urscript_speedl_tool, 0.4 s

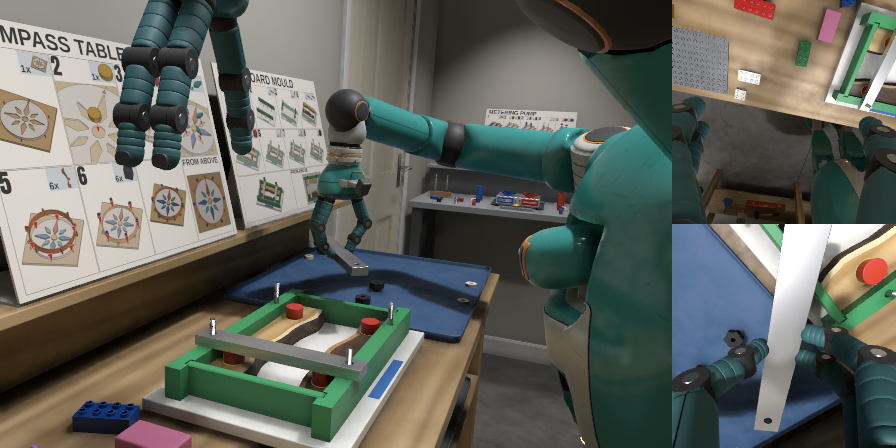R 16 221 928, 0 100 0, -87 -1 -50, 23, tips 0 -21 144, 12 21 146, -12 16 146. L -94 19 393, 0 100 0, 20 0 98, 126, tips 0 75 145, 12 -74 147, -12 -74 147. Base. Camera 1218, 1 19 98, 100 -5 0

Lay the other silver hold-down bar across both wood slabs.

speedl(in_tool([0.061, 0.043, -0.001, 0.00, 0.00, -0.61]), a=5) # right
rq_move(239) # right
set_thumb([0.000, 0.000, 0.000]) # right
set_index([0.000, 0.000, 0.000]) # right
set_middle([0.000, 0.000, 0.000]) # right
speedl(in_tool([0.000, 0.000, 0.000, 0.00, 0.00, 0.00]), a=5) # left
rq_move(0) # left
set_thumb([0.000, 0.000, 0.000]) # left
set_index([0.000, 0.000, 0.000]) # left
set_middle([0.000, 0.000, 0.000]) # left
set_base([0.000, 0.000, 0.000])
